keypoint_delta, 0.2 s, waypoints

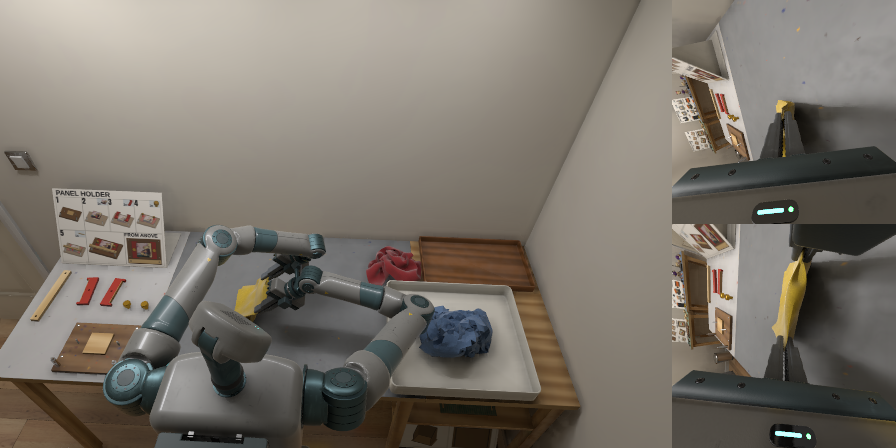R -245 1272 862, -71 70 3, 70 71 0, 4. L -239 1273 1005, -71 71 3, 71 71 0, 5. Base. Camera 1349, 1 70 71, 100 -2 0

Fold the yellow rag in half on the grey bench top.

R521516500494494500500501500 L520516501494495500502502500 B500500500
